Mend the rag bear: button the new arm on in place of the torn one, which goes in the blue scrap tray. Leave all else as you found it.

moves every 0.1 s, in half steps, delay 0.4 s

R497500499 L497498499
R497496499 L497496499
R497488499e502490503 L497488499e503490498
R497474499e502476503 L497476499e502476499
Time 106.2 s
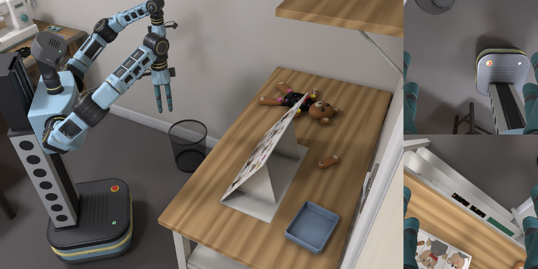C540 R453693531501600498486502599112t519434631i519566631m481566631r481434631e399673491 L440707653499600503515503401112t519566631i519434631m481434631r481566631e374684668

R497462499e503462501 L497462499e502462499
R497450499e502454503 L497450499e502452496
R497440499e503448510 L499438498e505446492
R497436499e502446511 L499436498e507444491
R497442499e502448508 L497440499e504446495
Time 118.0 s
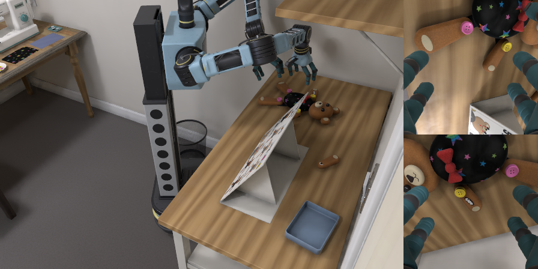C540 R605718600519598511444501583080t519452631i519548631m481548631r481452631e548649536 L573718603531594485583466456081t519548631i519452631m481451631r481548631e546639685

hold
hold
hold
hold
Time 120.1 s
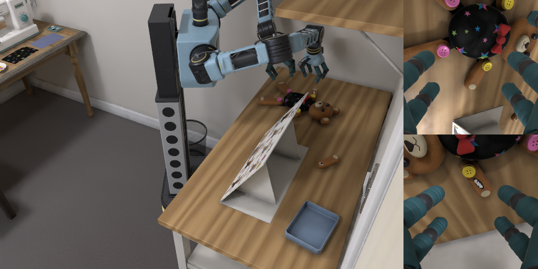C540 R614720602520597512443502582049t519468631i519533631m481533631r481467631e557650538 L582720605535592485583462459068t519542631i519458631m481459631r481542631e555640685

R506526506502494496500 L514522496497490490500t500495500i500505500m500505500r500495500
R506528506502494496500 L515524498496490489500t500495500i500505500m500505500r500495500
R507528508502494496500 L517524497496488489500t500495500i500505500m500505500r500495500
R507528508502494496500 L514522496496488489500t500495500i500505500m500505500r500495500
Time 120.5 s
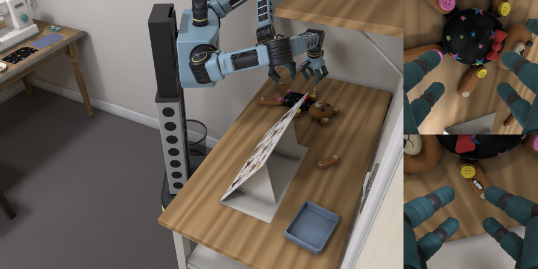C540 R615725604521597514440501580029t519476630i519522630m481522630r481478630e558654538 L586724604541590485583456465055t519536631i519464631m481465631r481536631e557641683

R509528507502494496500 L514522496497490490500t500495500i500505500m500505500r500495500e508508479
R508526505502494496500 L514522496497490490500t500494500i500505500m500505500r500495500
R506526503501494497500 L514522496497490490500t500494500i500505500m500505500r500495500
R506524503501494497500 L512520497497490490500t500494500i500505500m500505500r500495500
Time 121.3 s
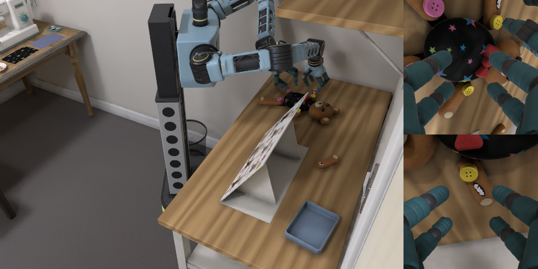C540 R619735606523596518434501575040t519472631i519528631m481528631r481472631e560660540 L592732603553584488581445478033t519524631i519475631m481475631r481525631e560645677

R502514503501496497500 L509512499497494495500t500494500i500505500m500505500r500495500
R502512503 L504510500497496495500t500494500i500505500m500505500r500495500
L502506499t500494500i500505500m500505500r500495500
Lt500494500i500505500m500505500r500495500
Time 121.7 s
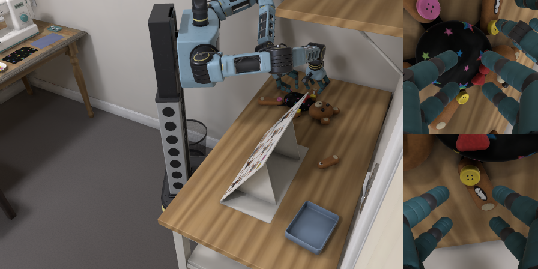C540 R620740607523595521431501573040t519472631i519528631m481528631r481472631e561663541 L595735603559580489579440484018t519516631i519481631m481482631r481519631e562649673

Lt500495500i500505500m500505500r500495500
Li500505500m500505500r500495500
Li500505500m500505500r500495500
L498500501i500505500m500505500r500495500
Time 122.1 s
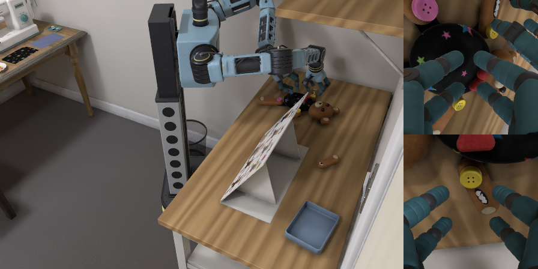C540 R621742607523595521430501572040t519472631i519528631m481528631r481472631e561665542 L596737603561579490577438486007t519509632i519486631m481487631r481514631e562650673

R497502499 L498502501t500495498i500506498m500505498r500495498
R497506499 L498506501t500493497i500510496m500508496r500492496
R498512501 L498512501t500496498i500505497m500504498r500496498
R498514501 L497514499i500505497r500496498
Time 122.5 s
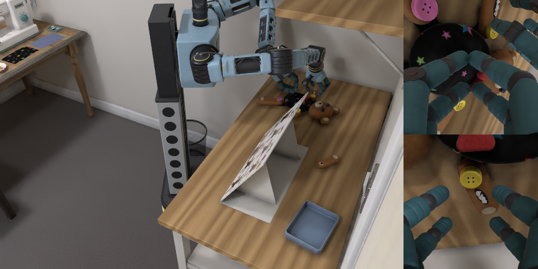C540 R621742607524595521430501572040t519472631i519528631m481528631r481472631e561665542 L596737603561578490577438486000t519505632i519491632m481493631r481508631e563650673

R498514501 L497516499500498500500
R497516499 L497516499
R496516500 L498518501
R496516500 L498516501i500505498
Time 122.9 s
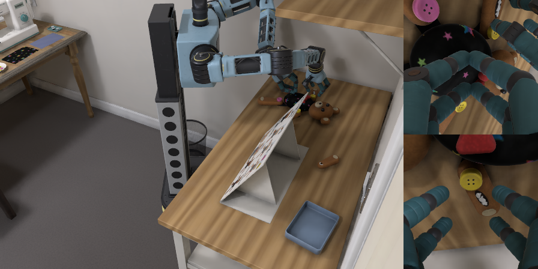C540 R621743607524595521430501572040t519472631i519528631m481528631r481472631e561666542 L596739603561578490577438486000t519504631i519492631m481494631r481507631e563652672

R497512499 L498514501t500497498
R497510499 L497510499
Lt500498498
Li500504498m500503498
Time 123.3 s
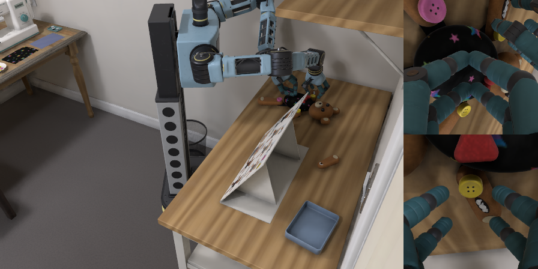C540 R621746607523595521430501572040t519472631i519528631m481528631r481472631e561667543 L596742603561578490577438487000t519504631i519492631m481494631r481507631e564654671

hold
Lt500497499r500496498
Li500503499
Rt500506500i500495500m500495500r500505500 Lr500497498
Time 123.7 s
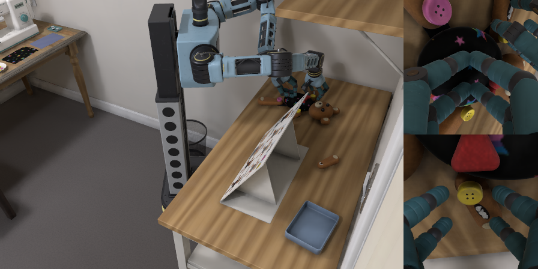C540 R621748607524595521430501572040t519472631i519528631m481528631r481472631e561668543 L596743603561578490577438487000t519505631i519493630m481494630r481507631e564655671

Rt500512500i500489500m500489500r500511500 Lt500497499
Rt500512500i500489500m500489500r500511500 Li500502499
Rt500502499i500496499m500496499r500504499 L500500500t500498499
Rt500510496i500484494m500484494r500516494 Le499496494
Rt500519491i500472486m500473486r500527486
Rt500525487i500464478m500466479r500534479
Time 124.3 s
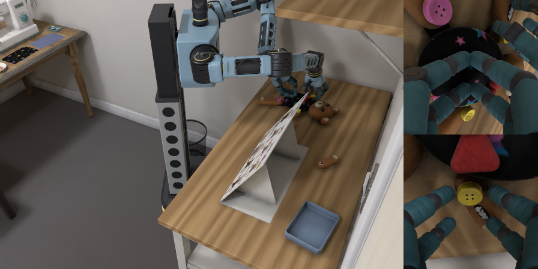C540 R621748607524595521430501572023t519481631i519520631m481520631r481480631e561668543 L596743603561578490577438487000t519506631i519493630m481494630r481507630e564655671

Rm500476485r500524485 L497502499
Rt500525488i500464479
Rt500522491i500468483m500481490r500519490
Rt500524489i500465480m500479487r500521487
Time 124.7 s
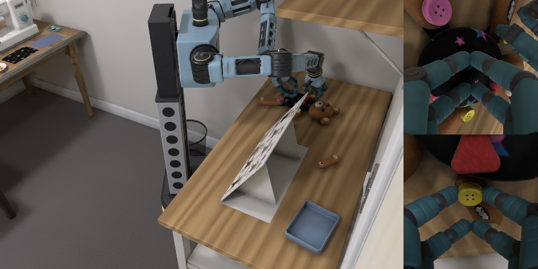C540 R621748607524595521431501572017t519483629i519517630m481505625r481495625e561668543 L596743603561578490577438487000t519506631i519493630m481494630r481507630e564654670

Rt500523489i500466480m500480487r500520487 L497502499m500502499
Rt499518492i500473486m500486492r500514492 Lt500498499i500501499
Rt499514495i500478491m500491496r500509496
Ri500479491m500492496r500508496 L497504499
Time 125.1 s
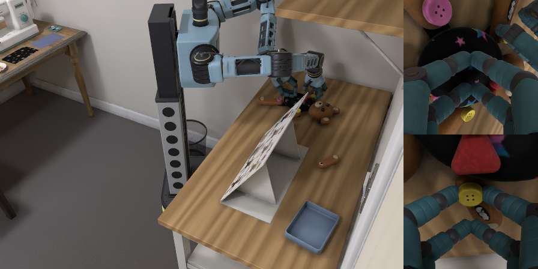C540 R621748607524595521431501572017t519484630i519517630m481505626r481495626e561668543 L596744603561578490577438487000t519506631i519493630m481494630r481507630e564654670

Rt500516494i500476489m500489494r500511494
hold
Lt500498499
Rt500515494i500477490m500490495r500510495 Lr500497499
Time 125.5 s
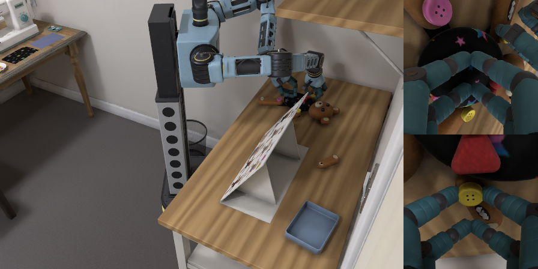C540 R621748607524595521431501572017t518483630i519517630m481506626r481494626e561668543 L596744603561578490577438487000t519506631i519493629m481495629r481507630e564654670

hold
Rt500514495i500478491m500491496r500509496 Lt500498499
Lm500501500
Lt500499499
Rm500491495 Li500499500
Ri500479491
R499498498r500508496
R499496498
R499494498 L499504498
hold
R497492499
R497490499 Lm500500499
R498490501t500513495i500479491m500492496 Li500500501
R498490501 L500506500m500499500
R498488501 Lr500497498
Ri501480491m500493496r500507496
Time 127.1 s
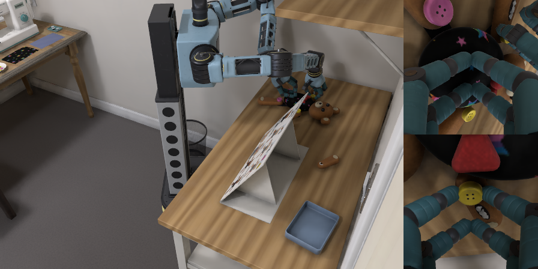C540 R621748607524595521431501572018t519483630i519517630m481506627r481494627e561668543 L596744603561578490577438487000t519507630i519494628m481495629r481508631e564654670

R500488500 Li500498501
hold
R497492499
R496496498 Lr500497499
